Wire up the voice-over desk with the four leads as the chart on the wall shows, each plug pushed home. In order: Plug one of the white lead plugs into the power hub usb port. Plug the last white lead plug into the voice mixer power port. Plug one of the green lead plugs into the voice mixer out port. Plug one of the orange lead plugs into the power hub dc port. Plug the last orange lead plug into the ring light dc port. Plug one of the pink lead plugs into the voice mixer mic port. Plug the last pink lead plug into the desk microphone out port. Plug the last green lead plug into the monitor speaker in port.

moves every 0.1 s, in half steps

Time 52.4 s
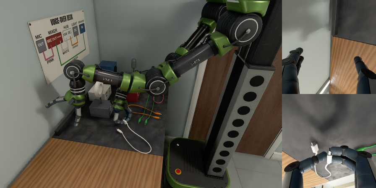C533 R480662427516598487563500578006t500488629i512511630m488511630e556597493 L413627401437578495577561479126t500575645i512426647m488426647e520588414

R494488542520498496500 L513524487495508512500t500496500i500504500m500504500
R487478581539494492500 L526550474486518523500t500491500i500509500m500509500
R484468613555490489500 L553574467475534534500t500488500i500512500m500512500
R488462625564488486500t500504498i500497499 L575578473462548543500t500489500i500511500m500511500
R496460632566486484500t500505497m500496498 L599566491450558544500t500489500i500511500m500511500
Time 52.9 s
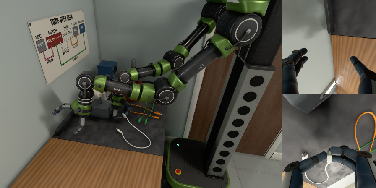C533 R478659441521597510559479578006t500488629i512511630m488511630e552592492 L418636397426567498563568463108t500563646i512438647m488438647e533602413

R500458629562488484500i500496498m500495498 L615546515438562539500t500489500i500511500m500511500
R503466597545492486500t500505497 L625526540431564528500t500489500i500511500m500511500
R503478558 L631514560424562517500t500489500i500511500m500511500
L634508573421556507500t500489496i500511495m500511495
Rt500503498i500498499m500497498 L637506579420548499500t500489492i500511491m500511491
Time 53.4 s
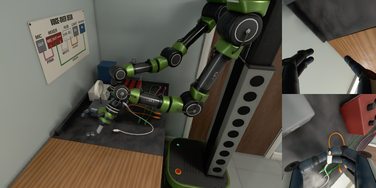C533 R478653459528588537552453571005t500489629i512511630m488511631e548588492 L441643403416553505526549417075t500547645i512455646m488455646e568621418

Rt500503499 L639508579419540491500t500487486i500513485m500513485
R504498502 L640510577419534485500t500488487i500512488m500512488
L638510575415528480500t500489491i500511492m500511492
L632510574414526478500t500490496i500510497m500510497
L619508581412522478500t500491499i500506499m500506499
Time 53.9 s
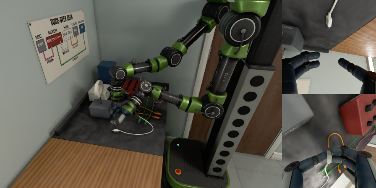C533 R478653459528588538552452571005t500488629i512511630m488511630e548587491 L467645417421561493505496400038t500528630i512473631m488473631e594625419

L602508592410522478500t500495500i500505500m500505500
L582508612409520480500t500498499i500501500m500501500
L562508632413520480500t500493496i500506498m500506498
L544504651421520481500t500497499i500501500m500501500
L534502660430518479500t500493497i500505498m500505498
